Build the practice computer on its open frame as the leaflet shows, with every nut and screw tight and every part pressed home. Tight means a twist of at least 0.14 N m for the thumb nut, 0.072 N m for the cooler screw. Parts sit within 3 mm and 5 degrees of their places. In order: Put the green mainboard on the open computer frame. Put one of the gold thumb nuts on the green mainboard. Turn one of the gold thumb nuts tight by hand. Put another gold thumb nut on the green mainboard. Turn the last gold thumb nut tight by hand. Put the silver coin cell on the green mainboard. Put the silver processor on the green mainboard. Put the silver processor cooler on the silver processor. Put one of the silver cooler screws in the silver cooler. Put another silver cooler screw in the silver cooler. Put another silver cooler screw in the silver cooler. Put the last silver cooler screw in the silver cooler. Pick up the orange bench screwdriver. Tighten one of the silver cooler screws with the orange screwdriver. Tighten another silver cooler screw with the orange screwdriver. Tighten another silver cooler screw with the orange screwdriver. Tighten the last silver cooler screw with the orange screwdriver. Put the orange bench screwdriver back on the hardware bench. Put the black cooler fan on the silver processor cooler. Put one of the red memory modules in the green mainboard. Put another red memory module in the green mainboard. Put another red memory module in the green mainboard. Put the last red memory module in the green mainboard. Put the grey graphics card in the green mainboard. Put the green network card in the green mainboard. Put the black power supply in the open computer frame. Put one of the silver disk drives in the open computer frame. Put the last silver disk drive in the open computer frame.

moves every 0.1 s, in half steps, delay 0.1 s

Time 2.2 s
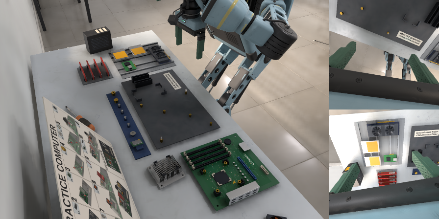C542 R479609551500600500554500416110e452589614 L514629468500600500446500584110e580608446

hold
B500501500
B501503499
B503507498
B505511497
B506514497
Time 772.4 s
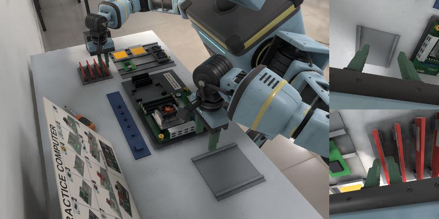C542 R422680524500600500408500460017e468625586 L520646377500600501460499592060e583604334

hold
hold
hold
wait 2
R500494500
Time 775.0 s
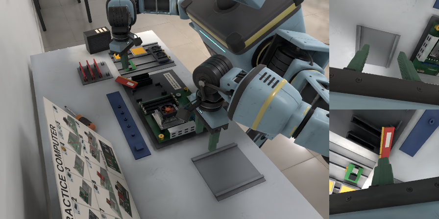C542 R454661489500600500465500406000e455622565 L520646377500600501460499592060e583604334

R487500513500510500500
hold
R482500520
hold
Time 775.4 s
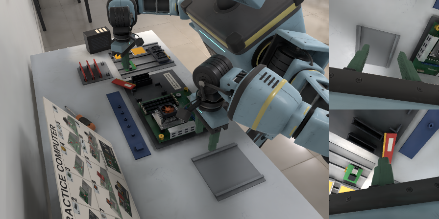C542 R453661491500600500461499408000e455622566 L520646377500600501460499592060e583604334

hold
R498502501500502500514
R495504503500504500509
R491506505500506500500
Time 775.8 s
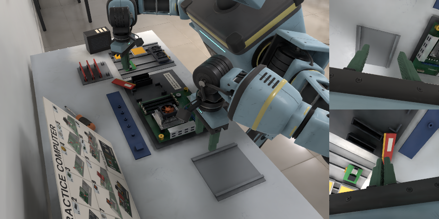C542 R452661491500600500460500408008e456622566 L520646377500600501460499592060e583604334

R488506507500508500511
R485508509500512500500
R481510511500514500518
R479512512500516500500
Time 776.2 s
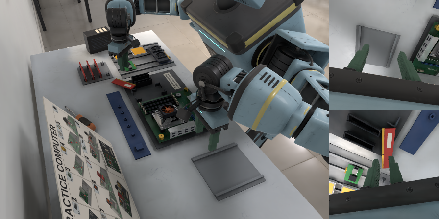C542 R449663493500600500452500412030e457623568 L520646377500600501460499592060e583604334

R479512512500518500511
R479512512500518500500
R479514512500518500510
R479514512500516500500
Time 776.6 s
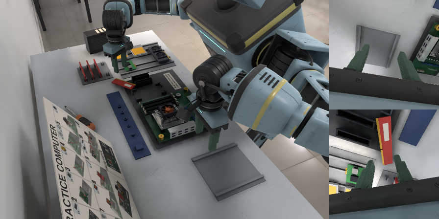C542 R445666496500600500441500420051e458624571 L520646377500600501460499592060e583604334

R482510513500514500507
R486508511500512500500
R488506507500510500500
R493504504500508500500
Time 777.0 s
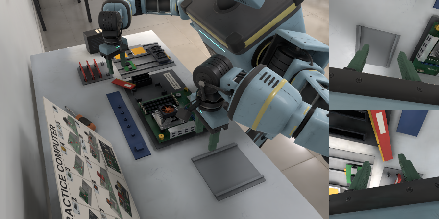C542 R441667498500600500433500426058e459625572 L520646377500600501460499592060e583604334

R495504503500506500500
R497502502
R498500501500500500505
hold
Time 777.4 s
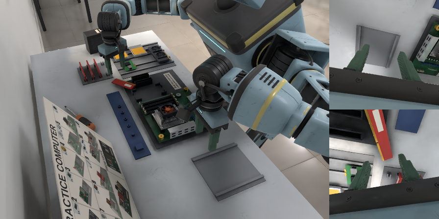C542 R440668499500600500431500427062e459625572 L520646377500600501460499592060e583604334

hold
R500500500500500500497
hold
hold
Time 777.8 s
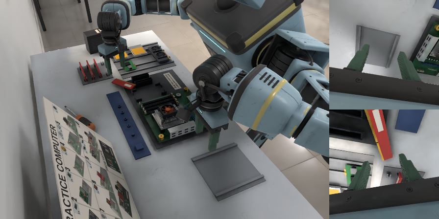C542 R440668499500600500431500427060e459625572 L520646377500600501460499592060e583604334

hold
R499502498499500498500
R499506498500500496500
R502508499500498493495
R502512499499498491500
R501514497499498491500
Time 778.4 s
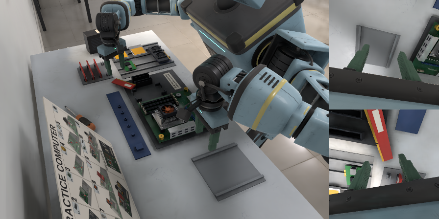C542 R441669498504600500432503427055e459626572 L520646377500600501460499592060e583604334

R501514497499498491500
R501514497501498490495
R499514498501498490500
R499512498499498491500
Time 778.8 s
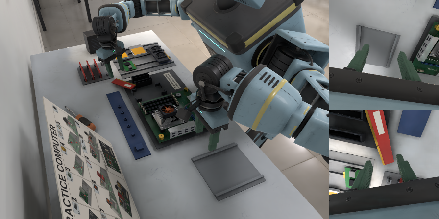C542 R441672498512599500434508426050e458627570 L520646377500600501460499592060e583604334

R499512498499498491500
R501512497498498489495
R501514497498500489500
R501514497499498491500
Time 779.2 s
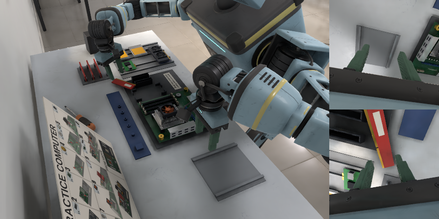C542 R440675497519598499435512425045e458629569 L520646377500600501460499592060e583604334

R501514497499498491500
R501514497500498493496e496500493
R502516499501498495500
R503518498500500496500
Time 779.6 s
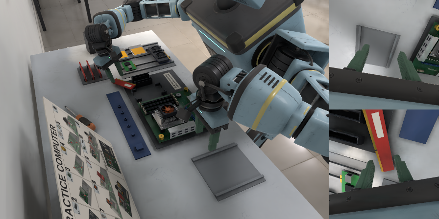C542 R441678497525597499437516424041e457630568 L520646377500600501460499592060e583604334

R504520500
R504518500
R504512500
R504508500
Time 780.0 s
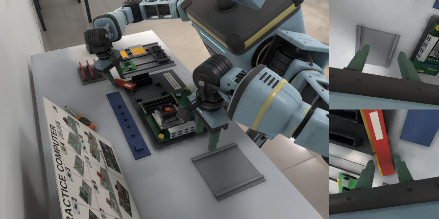C542 R441682497527596499437516424041e458631568 L520646377500600501460499592060e583604334

hold
R500502500
hold
hold
R500500500500500500495
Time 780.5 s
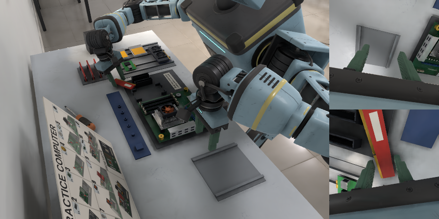C542 R442683497527596499437516424041e458632568 L520646377500600501460499592060e583604334

hold
R500500500500500500495
hold
R500500500500500500495
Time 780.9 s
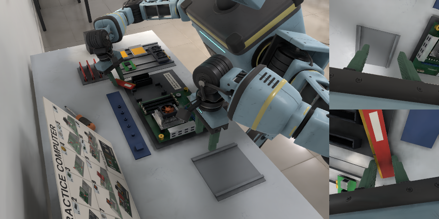C542 R442683497527596499437516424032e458632568 L520646377500600501460499592060e583604334

hold
R500500500500500500495
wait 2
R500498500
R499496498
R497494499
R498492501
R498490501
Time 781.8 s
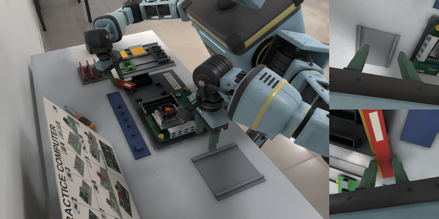C542 R441682496527596499437516424032e458631568 L520646377500600501460499592060e583604334

R500488500
R500488500
R500488500
R500488500
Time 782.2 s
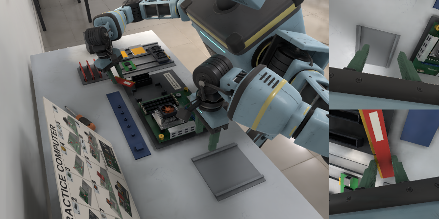C542 R442679497527596499437516424032e457630568 L520646377500600501460499592060e583604334

R499488498
R497488499
R498490501
R501492502
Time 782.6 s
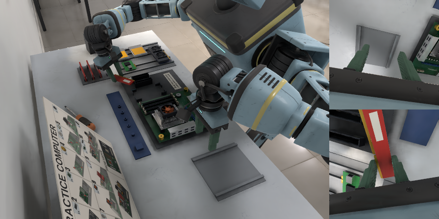C542 R441677496527596499437516424032e457629568 L520646377500600501460499592060e583604334

hold
R500498500
R500498500
hold
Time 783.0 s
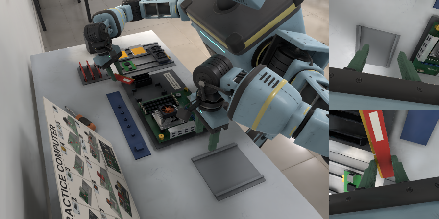C542 R441676497527596499437516424032e457629568 L520646377500600501460499592060e583604334

hold
R501498497 L498500501
R500494496 L496500505503500501500
R500488493 L492500507
R502484492 L489502509504500502503
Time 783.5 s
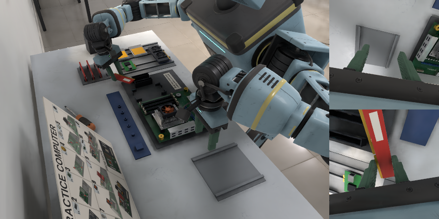C542 R441675496527596499437516424032e457629567 L519646377500600502460498592060e582604334

R503480489 L487502513507500503500
R502478485 L484502517507500503497
R503476482500498500500 L480502521507500503500
R505476481496496500500 L477502523509500504495
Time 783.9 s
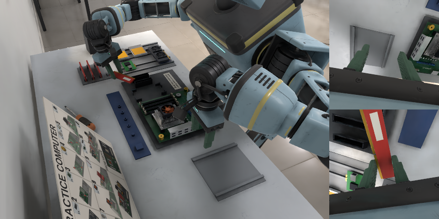C542 R442671493527596499437516424031e455627564 L516646380498600506460494591057e579604334

R504482479492494502500 L473502525510500505500
R503490477490490503500 L472504526510500505500
R502496476489488504500 L470502528512500504500
R502498476487488506500 L469502526513500506496
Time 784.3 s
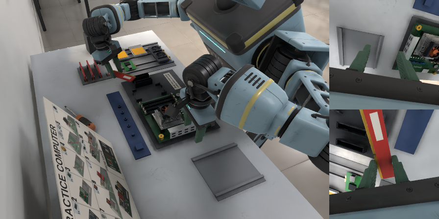C542 R443667488525597495442510419031e455627563 L510647386495599514460486591055e574604334

R502500476486488504500 L472502526511500507500e483496503
R502498476486486504500e500500496 L472502526510500505500
R502498476487486506500 L470500528512500504500
R502498476487488506500 L469500526512500504496
